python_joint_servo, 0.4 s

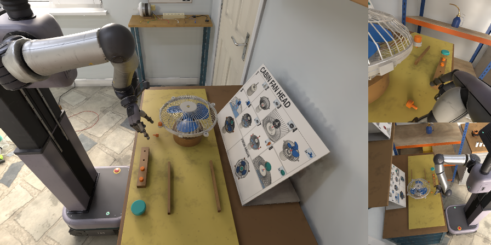R joints 106 4 39 123 73 89 48, 383 -97 58, 57 -7 -82, -11 -99 0, 51, tips 13 -3 104, 13 84 105, 5 37 62, -8 34 55. Torso joints 846. Base. Camera 484 -657 630, 4 72 -69, 100 -5 1
arm.servo_j([1.849, 0.066, 0.679, 2.146, 1.274, 1.556, 0.836])
arm.gripper.move(0.051)
arm.move_thumb(0.013, -0.003, 0.104)
arm.move_index(0.013, 0.084, 0.105)
arm.move_middle(0.005, 0.037, 0.062)
arm.move_ring(-0.008, 0.034, 0.055)
torso.move(0.846)
base.move(0.000, 0.000, 0.000)

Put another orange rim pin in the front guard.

arm.servo_j([1.815, 0.062, 0.679, 2.072, 1.305, 1.552, 0.830])
arm.gripper.move(0.020)
arm.move_thumb(0.013, 0.019, 0.104)
arm.move_index(0.013, 0.060, 0.105)
arm.move_ring(-0.008, 0.033, 0.055)
